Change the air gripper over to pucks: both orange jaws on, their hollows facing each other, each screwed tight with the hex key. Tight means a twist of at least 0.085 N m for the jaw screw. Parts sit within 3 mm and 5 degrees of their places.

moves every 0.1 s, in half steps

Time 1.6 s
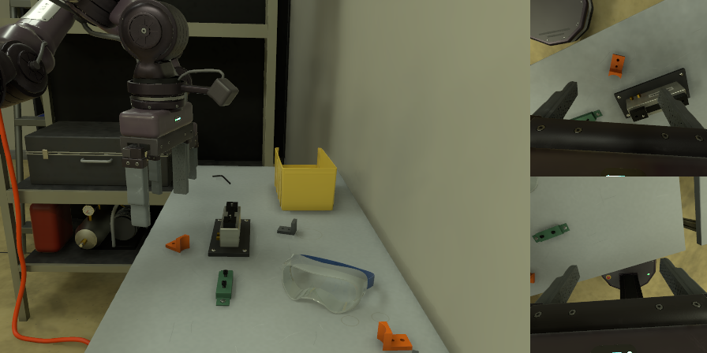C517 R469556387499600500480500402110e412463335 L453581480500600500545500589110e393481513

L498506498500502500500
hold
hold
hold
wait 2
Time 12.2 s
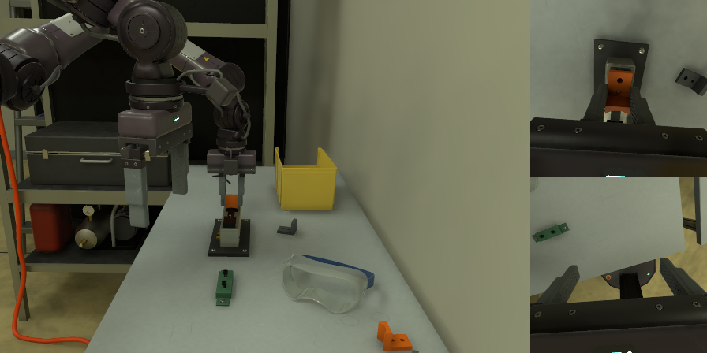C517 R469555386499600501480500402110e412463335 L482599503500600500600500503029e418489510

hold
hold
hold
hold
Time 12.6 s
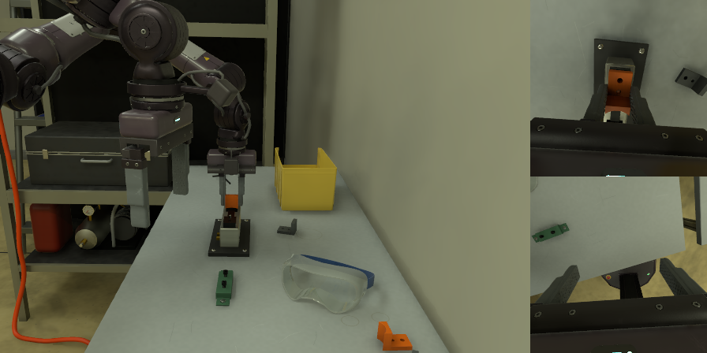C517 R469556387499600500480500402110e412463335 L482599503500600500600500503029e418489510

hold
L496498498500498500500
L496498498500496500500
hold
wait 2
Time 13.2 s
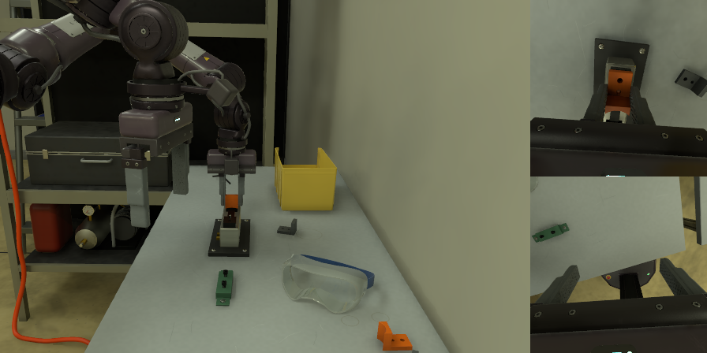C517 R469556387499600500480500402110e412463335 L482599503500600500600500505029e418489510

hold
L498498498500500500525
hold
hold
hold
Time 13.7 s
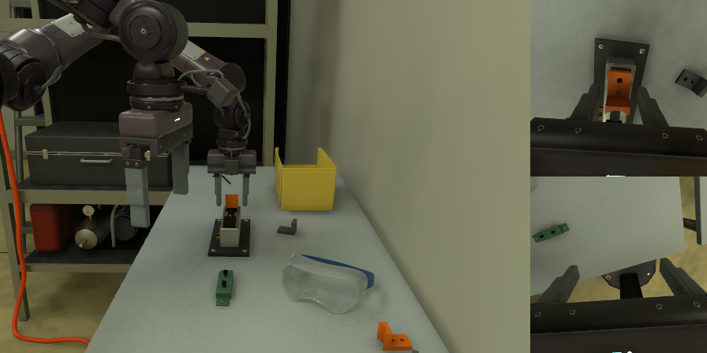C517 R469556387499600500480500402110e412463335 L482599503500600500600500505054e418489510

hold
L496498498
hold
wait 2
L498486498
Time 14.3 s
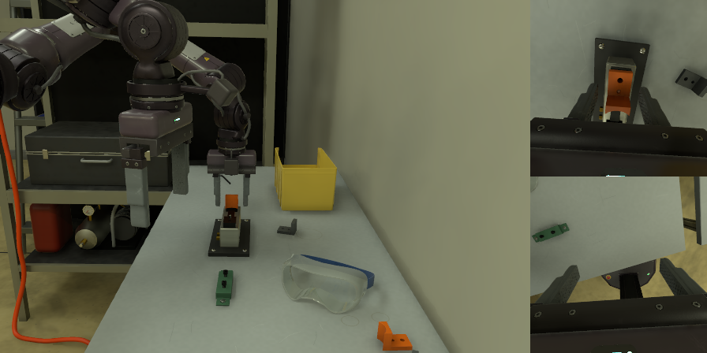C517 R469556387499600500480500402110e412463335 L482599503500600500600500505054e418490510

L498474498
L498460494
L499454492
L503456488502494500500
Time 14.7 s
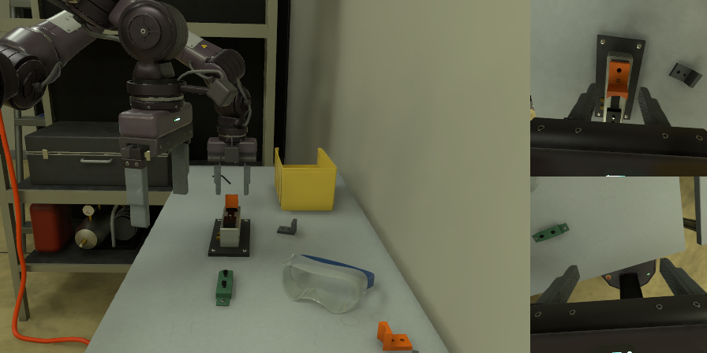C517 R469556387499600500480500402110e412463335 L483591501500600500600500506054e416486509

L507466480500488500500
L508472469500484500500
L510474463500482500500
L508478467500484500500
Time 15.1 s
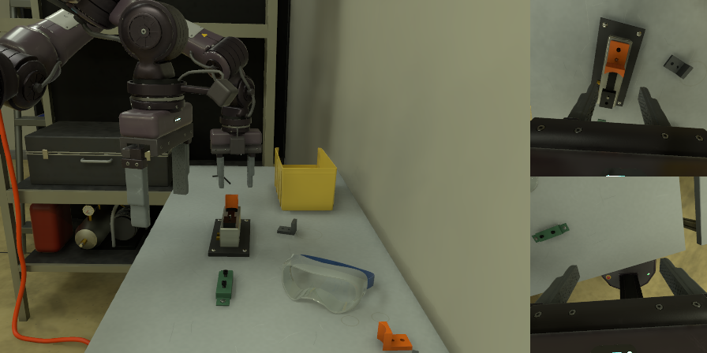C517 R469556387499600500480500402110e412463335 L485585496500600500599500516054e417484508

L507484478500488500500
L501490488
L498494496500498500500
hold
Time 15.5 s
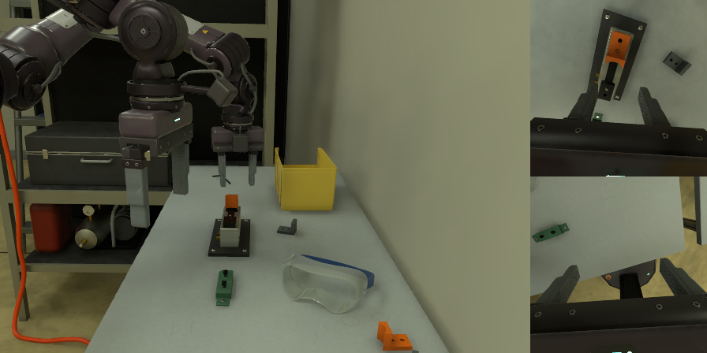C517 R469556387499600500480500402110e412463335 L486583493500600500598500522054e418483507

hold
L498498498 B500500499
B502501492
B507502478
B511502462
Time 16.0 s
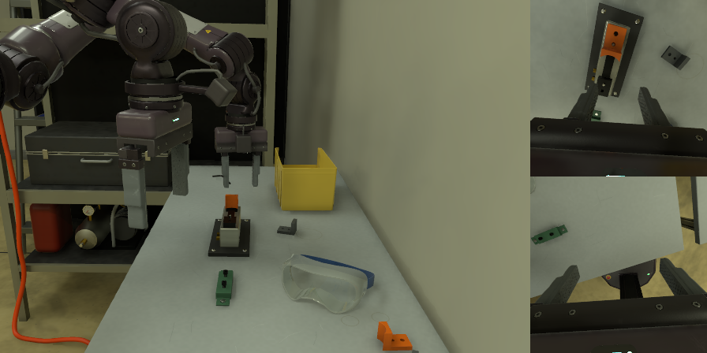C517 R469555384500600500477500403110e411463333 L490583489500600500598500519054e423483505

B515503449
B518504440
B520504434
B520503431
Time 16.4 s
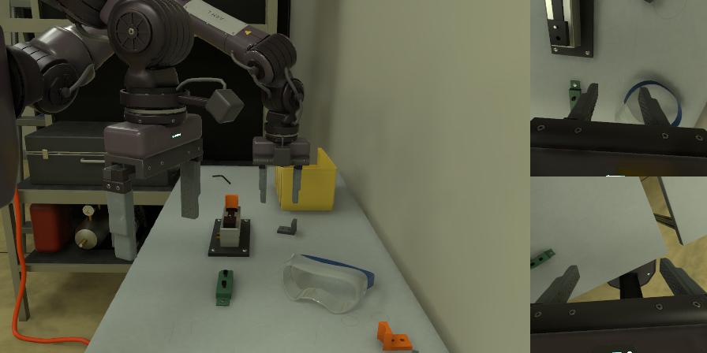C517 R473556366499600501462500407110e406463325 L510584468500600500600500504054e449483491

B519503433
B518504438
B516504447
B512502459
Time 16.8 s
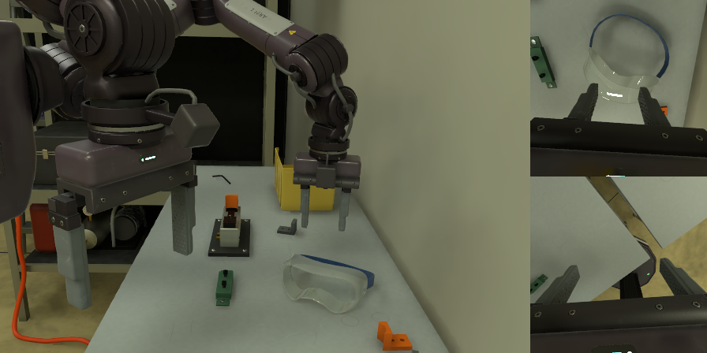C517 R472556341500600501443501418110e399463316 L530583432500600500598500482054e473483472

B507501473
B503501488
hold
hold
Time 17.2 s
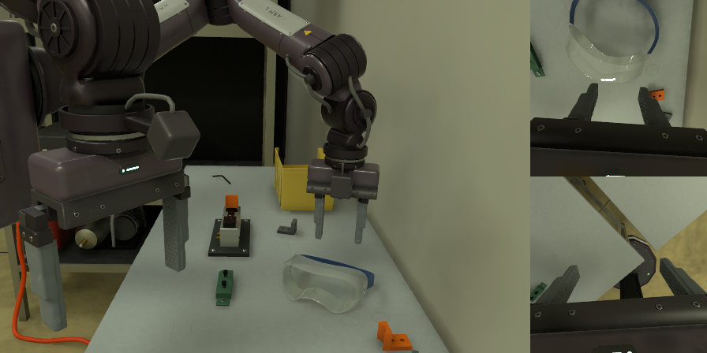C517 R471556336500600501439501421110e397463314 L534583423500600500597500477054e478483466

hold
hold
hold
hold
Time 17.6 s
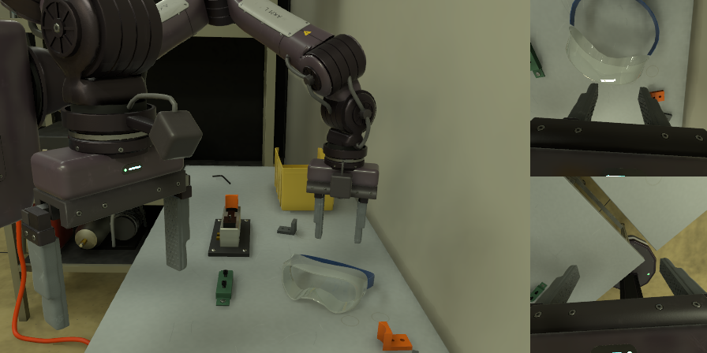C517 R472556336500600501439500421110e398463314 L534584424500600500597500477054e478483466

hold
hold
hold
L500498496500492500496
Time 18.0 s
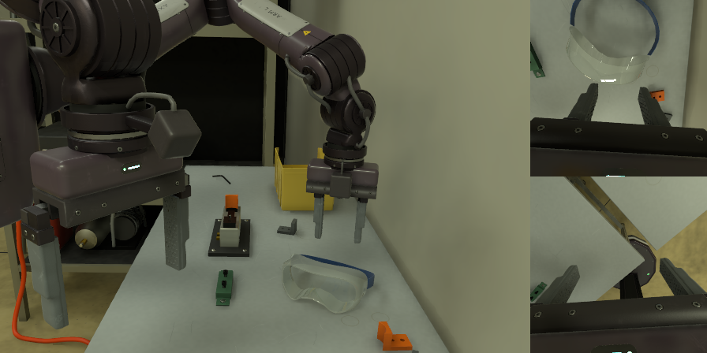C517 R471556336500600501439500421110e397463314 L533583424500600500597500477054e478483466

L501500492500482500500
L505500488500474500500
L507500486500470500506
L509500483500468500500
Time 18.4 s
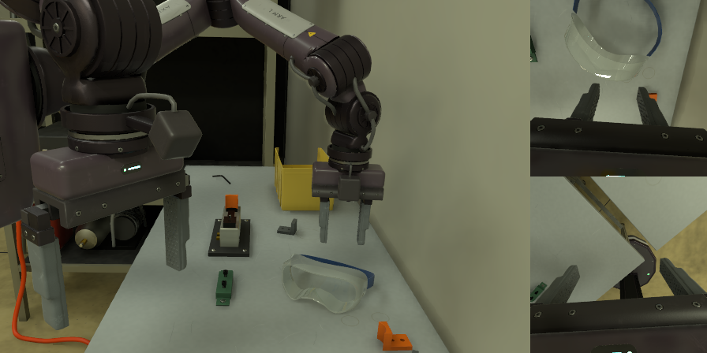C517 R472556336500600501439500421110e398463314 L535584422500600500600500495050e480484464

L509500483500466498500
L509500485500466498500
L507500486500466500500
L507500484500466500500
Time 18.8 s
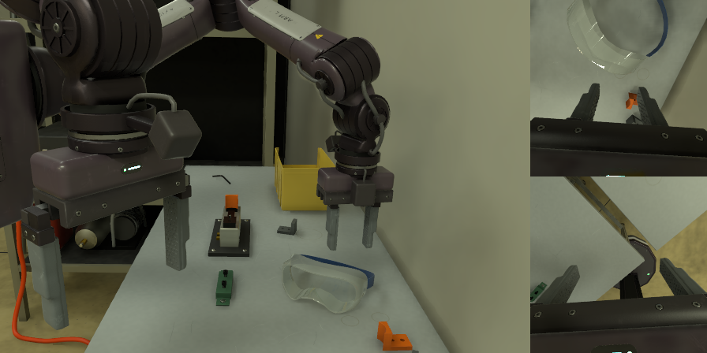C517 R472556336500600501439500421110e398463314 L538584418500600500598500522050e483486461

L509500483500466500500
L509500483500466500500
L509502483500466500500
L509502483500466498500
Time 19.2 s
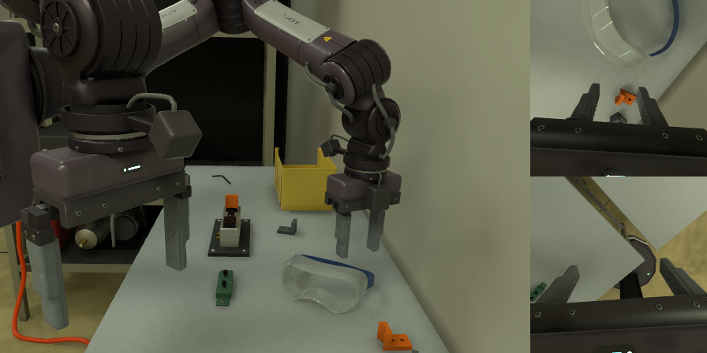C517 R472556336500600501439500421110e397463314 L540585414499600501588500547050e486487458

L509500483500468498500
L509500483498468500500
L509500485498466500500
L509500485500466500500
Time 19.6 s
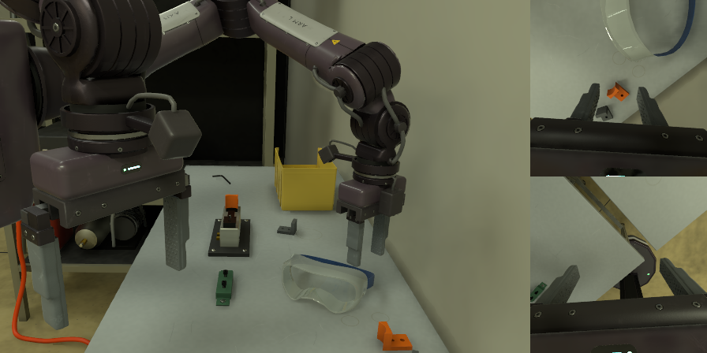C517 R472556336500600501439500421110e397463314 L543586411499600500573500568050e488488455

L509500485500466498500
L509508483500466498500
L509516485500466500500
L507522486500468500500
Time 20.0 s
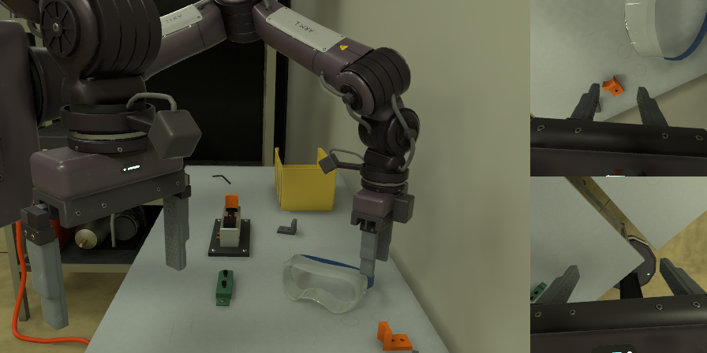C517 R471556336500600501439500421110e397463314 L545588407500600500553500585050e490491451

L507524486500468500500
L509524485500466500500
L509524485500466500500
L509526483500466498500
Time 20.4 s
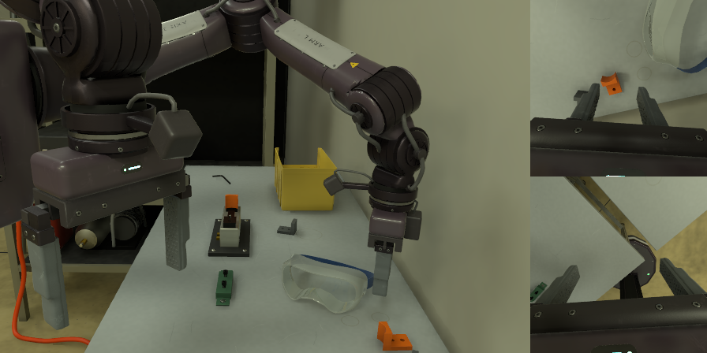C517 R472556336500600501439500421110e397463314 L548593404499600500532500595050e493494447

L509526481500466498500
L509524485500468500500
L509520487500468500500
L505516490500472498500
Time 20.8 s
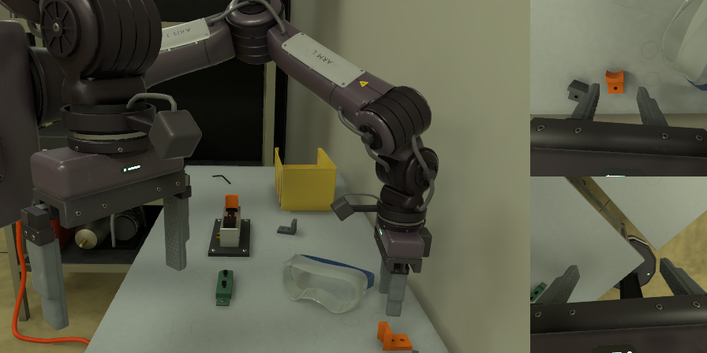C517 R472556336500600501439500421110e397463314 L550599401499600500507500600050e496499442

L501510492500480498500
L500504496498490500500
hold
hold
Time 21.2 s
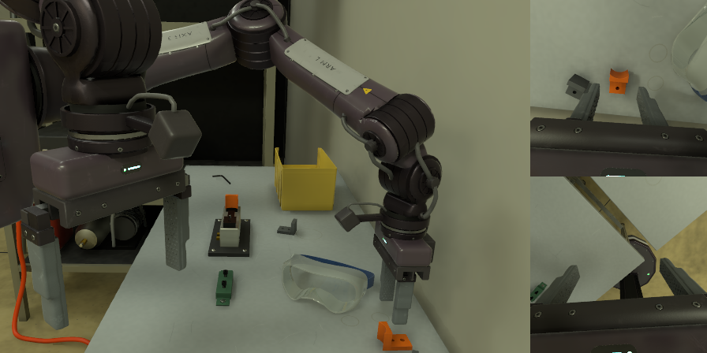C517 R472556336500600501439500421110e397463314 L551602399499600500494500600050e497500441

hold
hold
L496508498
L496518498
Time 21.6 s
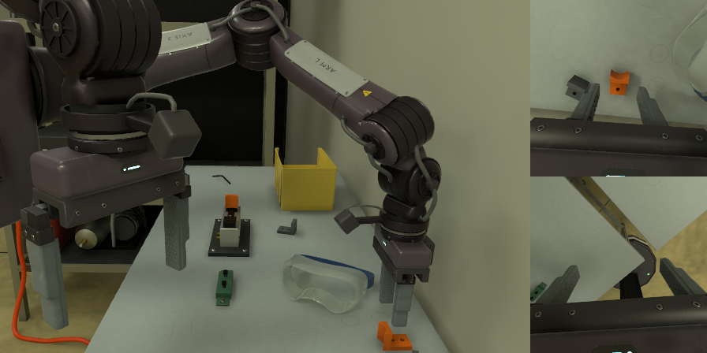C517 R471556336500600501439500421110e397463314 L551603399499600500494500600050e497501441

L498530500
L500538500e507514478
L500542500e506506470
L500536500500500498500e504500466
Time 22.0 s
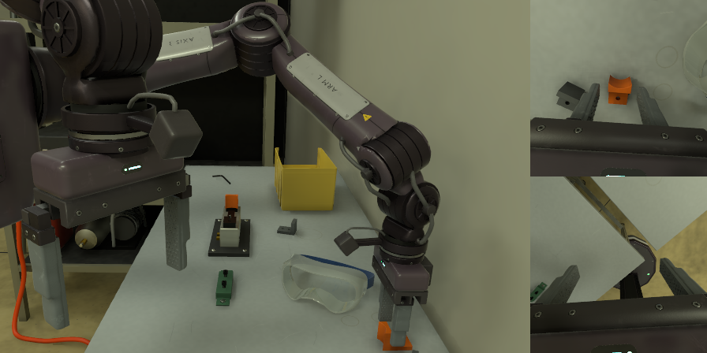C517 R472555336500600501439500421110e397463314 L552612399499600500494500600050e498503437

L500530500e504498466
L498522502e502498470
L500510502
hold
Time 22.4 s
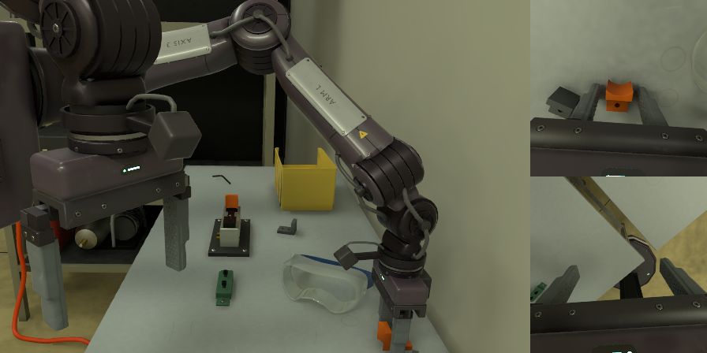C517 R472556336500600501439500421110e397463314 L552617399500600500494500600050e498502432

hold
hold
L496496498500502500460
L496496498500502500460
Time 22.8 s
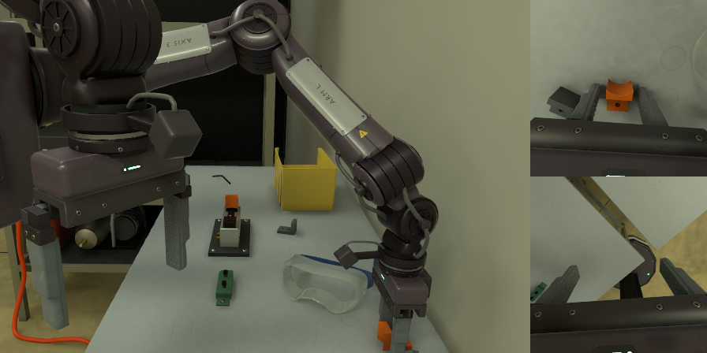C517 R472556336500600501439500421110e397463315 L552616399500600500495500600050e498502432

L496498500500500500460
hold
hold
L498498500500500498460
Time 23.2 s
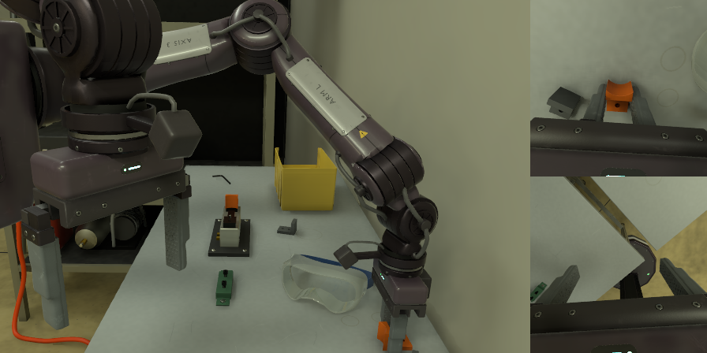C517 R472556336500600501439500421110e397463314 L552617399500600500495500600030e498502433

hold
hold
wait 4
L496480498
L494460498500502500500e499492508
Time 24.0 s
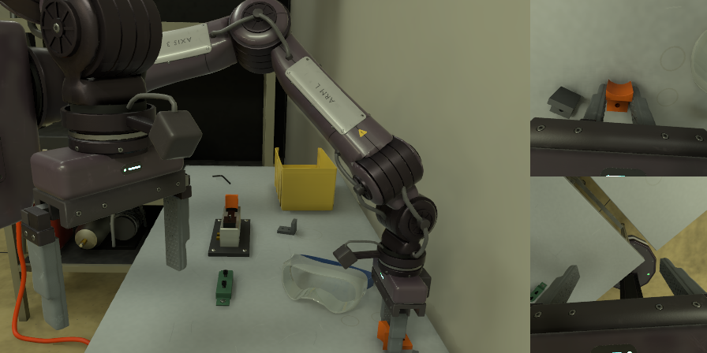C517 R472556336500600501439500421110e397463314 L552615399500600500495500600029e498501433

L494444500
L490434503500504500500
L482432507502510502500
L473436512502518502500
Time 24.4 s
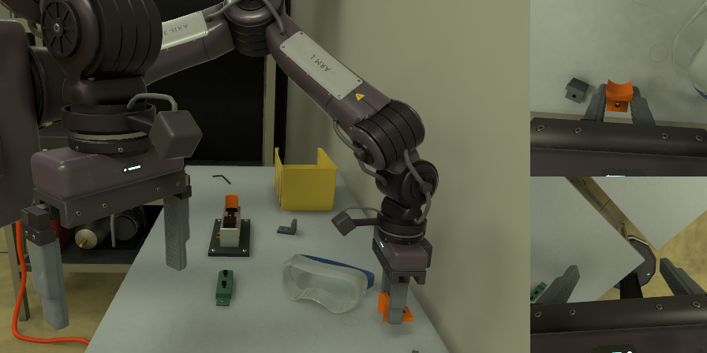C517 R472556336500600501439500421110e397463314 L550602400500600500499500600029e495494438

L467438514500522500500e482472533
L463442516500524500500
L456460527500528500500
L452478537502530500500
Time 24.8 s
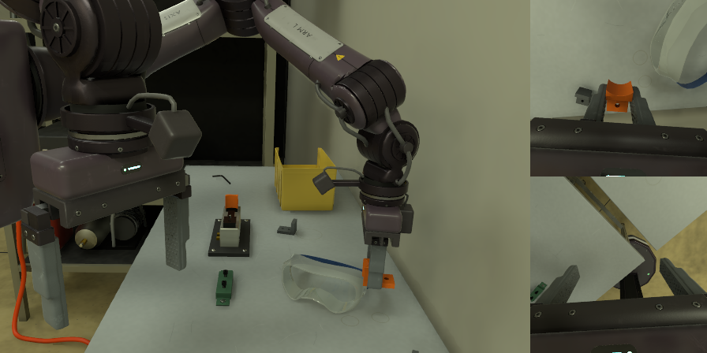C517 R472556336500600501439500421110e397463314 L543590404500600499519500598029e489487448

L455490543502530502500
L457494545500528502500e479502549
L459494547500528500500
L459494549500530500500
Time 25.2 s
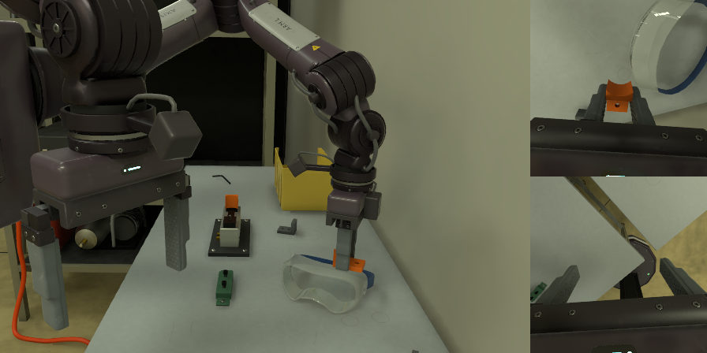C517 R472556336500600501439500421110e397463314 L534589414500600500540500591029e484486461

L457494549502530500500
L455494549502530500500
L457492549500528500500
L459494551500528500500
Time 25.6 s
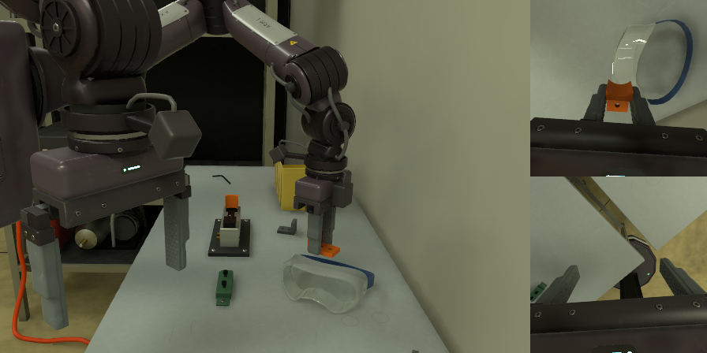C517 R471556336500600501439500421110e397463314 L526588424500600500558500581029e476488473

L461496555502528500500e462490532
L462498557500528500500
L460498557500528500500
L458500557500528500500
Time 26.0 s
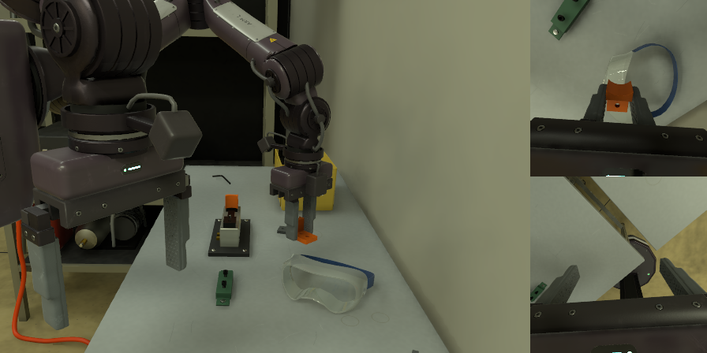C517 R472556336500600501439500421110e398463314 L517588437500600499577500564029e465484481

L458498559502528500500
L458498559502528500500
L458498559500526502500
L460498559500526502500
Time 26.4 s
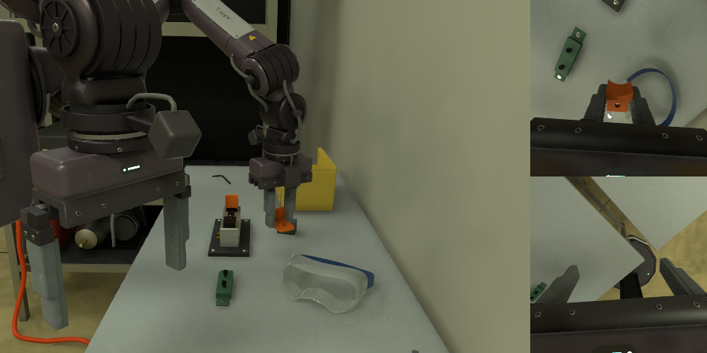C517 R471556336500600501439500421110e398463314 L509588449500600500587500549029e453477483

L462498557500528500500e457470493
L462498557500528498500
L460496557500528500500e454490509
L460496557502528500500e451508523
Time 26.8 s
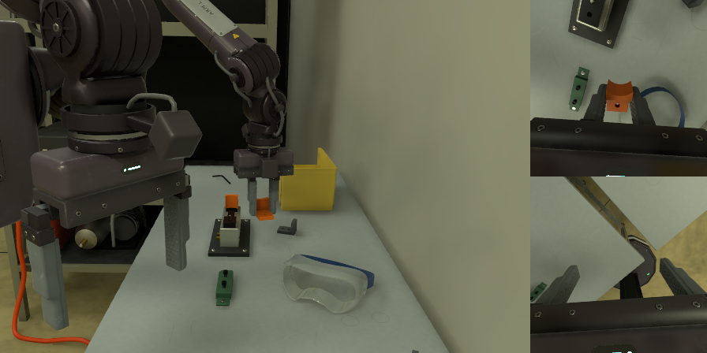C517 R472556336500600501439500421110e398463314 L500588463500600500596500526029e442472483

L460498559502528500500e449516525
L462498557500526500500e451518523
L467498548500522500500
L474500534500518500500
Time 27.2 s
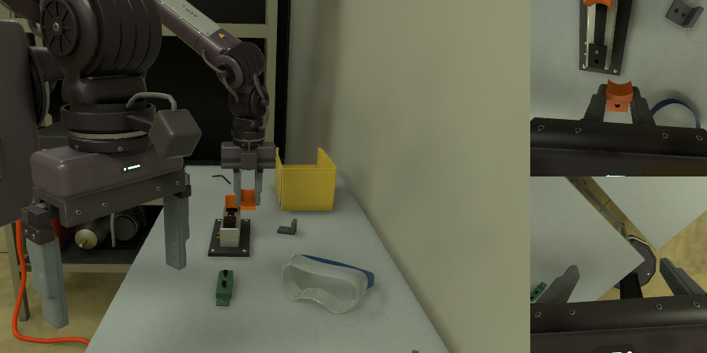C517 R471555336500600501439500421110e398463314 L492588476500600500600500507029e431475487

L485500517
L494498504502502500500
hold
L498498500
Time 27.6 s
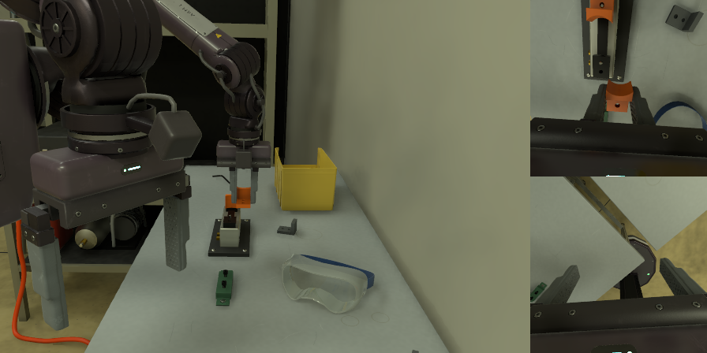C517 R472556336500600501439500421110e398463314 L491588478500600500600500503029e429474486

hold
hold
L492502503
L486506507
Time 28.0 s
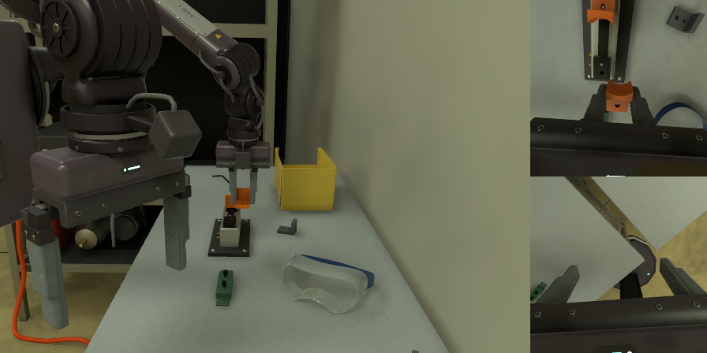C517 R472556336500600501439500421110e398463314 L490589478500600500600500503029e429474486

L483512511
L481516515
L481516515
L481516515
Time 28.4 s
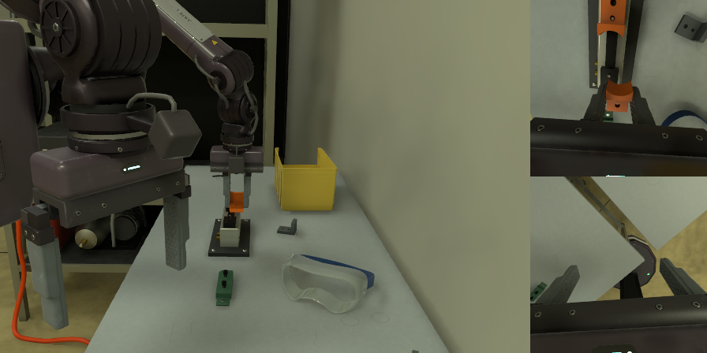C517 R471556336500600501439500421110e398463314 L487592481500600500600500503029e428474487

L481518515
L481518515
L485516511
L488510507
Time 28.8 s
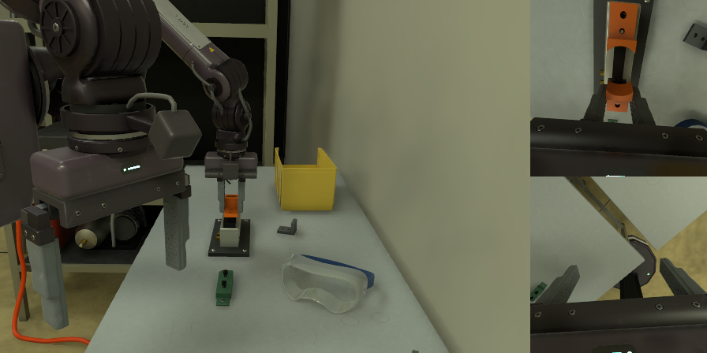C517 R471556336500600501439500421110e398463314 L483597485500600500600500503029e428475487

L492504503
L496500500
hold
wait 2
L498502500
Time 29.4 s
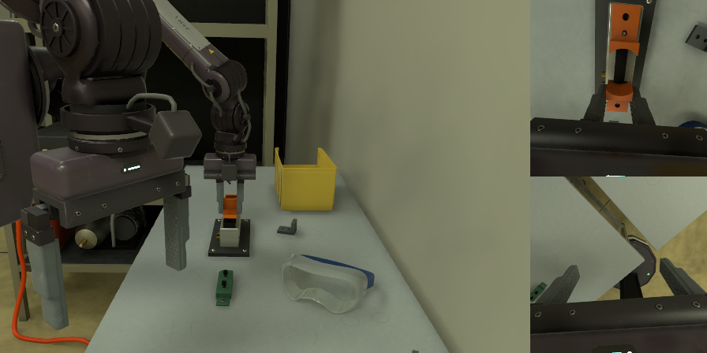C517 R472556336500600501439500421110e398463314 L483597485500600500600500503029e428475488

hold
L498502500
L498502500
L498502500
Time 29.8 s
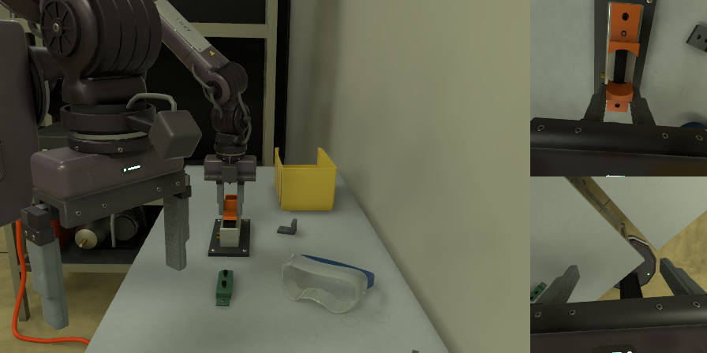C517 R472556336500600501439500421110e398463314 L483598485500600500600500503029e428476488

L498502500
L498504500
L498504500
L496502500
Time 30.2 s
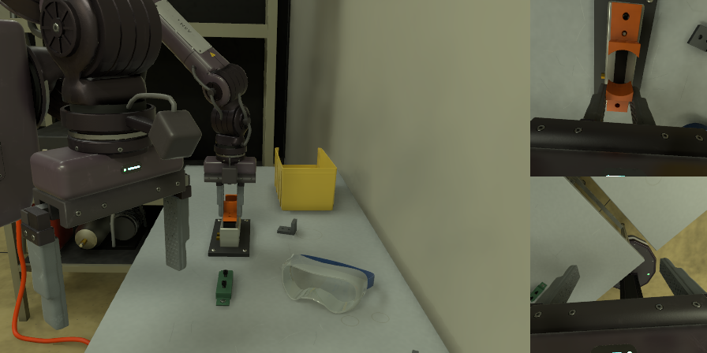C517 R472556336500600501439500421110e398463314 L483599485500600500600500503029e429476488

L496502500
L496502498
L498502498
L498502500
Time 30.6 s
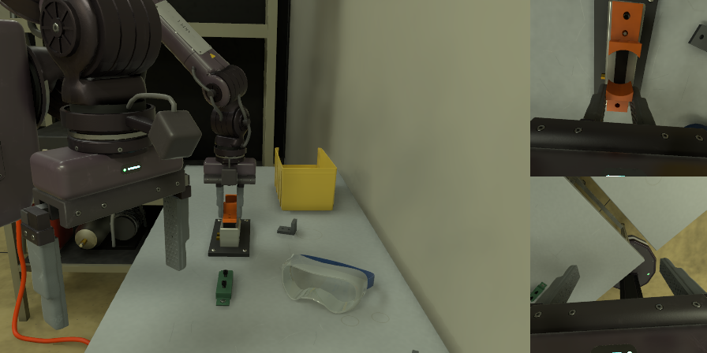C517 R471556336500600501439500421110e398463314 L483600485500600500600500503029e429476488

L498504500
hold
L498498500
hold
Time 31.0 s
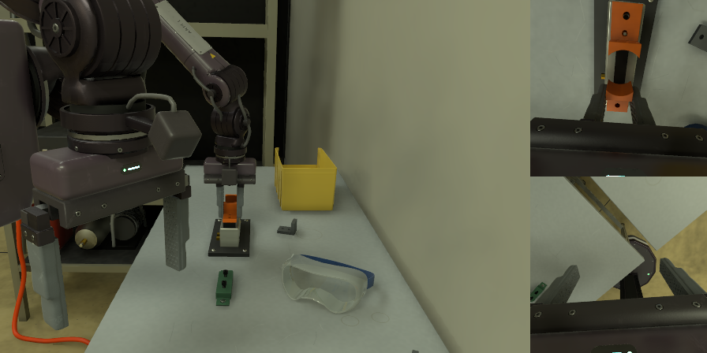C517 R472556336500600501439500421110e398463315 L483600485500600500600500503029e429476488

hold
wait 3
L498500500500500500521
hold
hold
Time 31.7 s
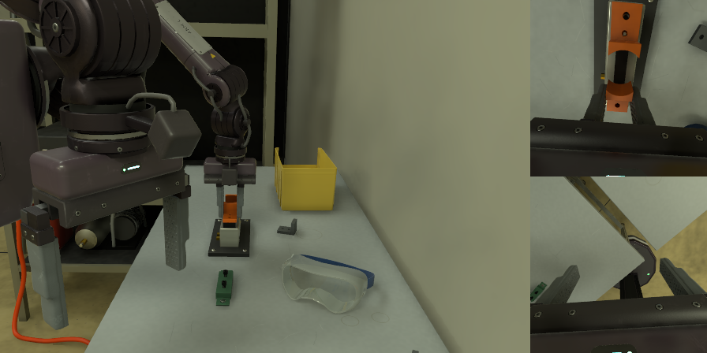C517 R471556336500600501439500421110e398463314 L483600485500600500600500503032e429476488

hold
hold
hold
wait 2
L498478498
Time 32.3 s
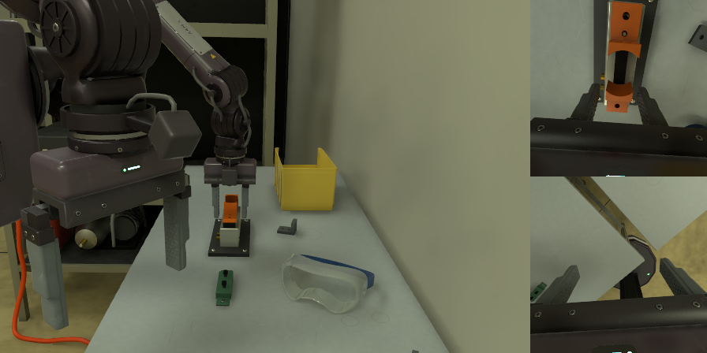C517 R471556336500600501439500421110e398463314 L483600485500600500600500503050e429476488

L498458498
L496454500e475488492
L496458504e463516512
L498474504e473526518
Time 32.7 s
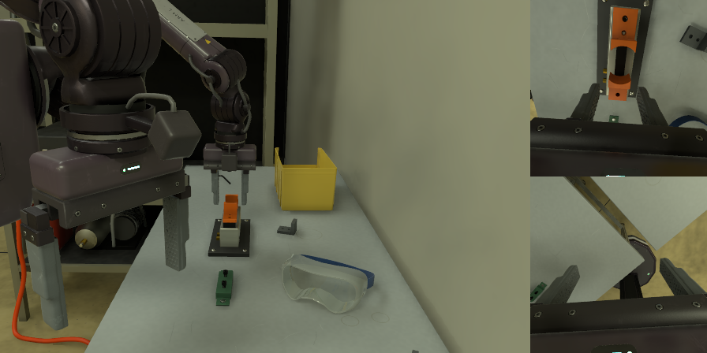C517 R471556336500600501439500421110e398463314 L483591485500600501600500503050e422475488

hold
hold
hold
hold
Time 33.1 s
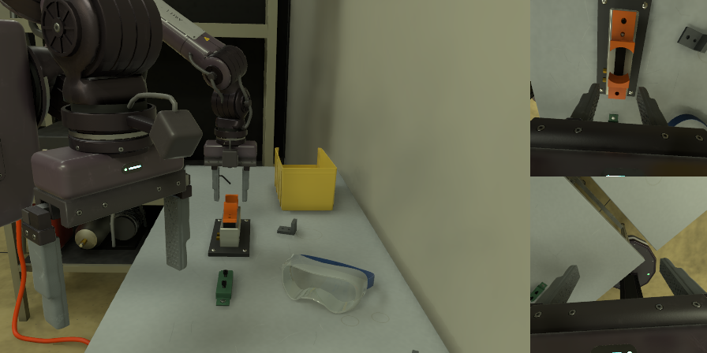C517 R472556336500600501439500421110e398463314 L483590486500600500600500503050e421477489

hold
hold
hold
hold
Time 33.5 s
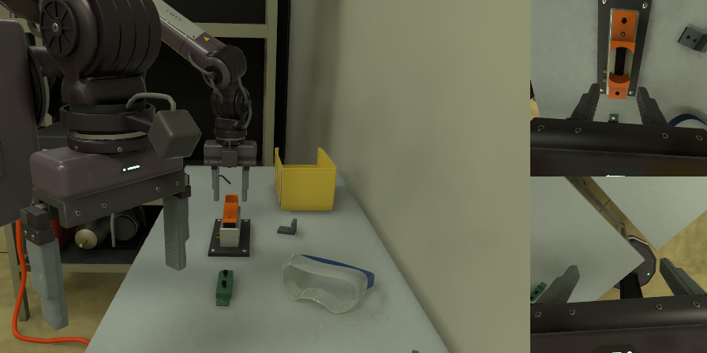C517 R471556336500600501439500421110e398463314 L483590485500600500600500503050e421477489

L497498482498500500485
L496496464
L499498448
L502500436
